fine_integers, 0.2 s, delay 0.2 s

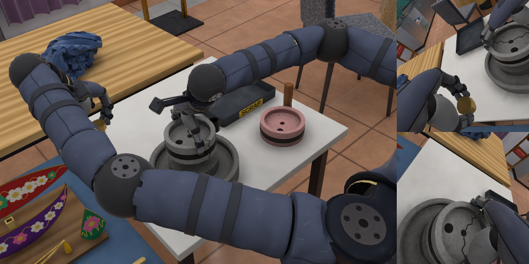R 529 168 143, -8 2 -100, 97 -25 -8, 96, tips 15 -10 122, 21 121 113, 4 122 115, -13 118 115, -28 115 95. L 650 332 211, 0 0 -100, -36 93 0, 25, tips 14 -25 124, 24 -65 125, 6 -66 125, -10 -43 56, -22 -42 51. Camera -87 582 785, 62 -44 -65, -63 -77 -8
52914,16783,14325,-24299,-18899,724,9600,1506,-983,12207,2140,12107,11317,439,12192,11481,-1259,11754,11490,-2794,11453,9466,64988,33199,21116,5774,-30863,35,2539,1446,-2509,12405,2379,-6520,12533,598,-6575,12485,-994,-4302,5579,-2169,-4203,5092

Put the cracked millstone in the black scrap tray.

52835,16671,17155,-24354,-18933,698,9600,1555,2734,12408,2011,10115,12027,430,10791,11820,-1162,11295,11663,-2820,11569,9356,64839,33151,21266,5776,-30881,33,1071,1678,-4424,11904,2238,-5304,12176,626,-5718,12212,-1006,-4330,5558,-2129,-4201,5092
